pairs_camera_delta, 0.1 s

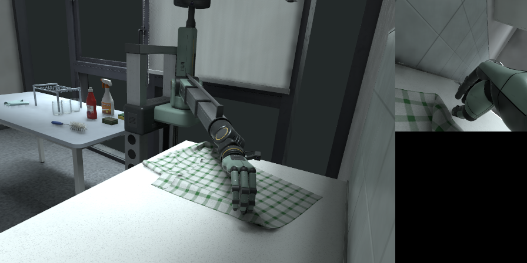R 111 173 606, -3 92 -39, 7 -39 -92, 14, tips 15 30 125, 21 59 125, 4 60 126, -13 60 122. Camera 1292, 7 -95 -30

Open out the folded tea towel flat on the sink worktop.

position x=-16 y=-51 z=+26 rotation rx=+6.5 ry=-1.6 rz=+0.0 grip=-3 thumb thumb_x=+0 thumb_y=+3 thumb_z=-1 index index_x=+0 index_y=+0 index_z=+0 middle middle_x=+0 middle_y=+0 middle_z=+0 ring ring_x=+0 ring_y=+1 ring_z=+0
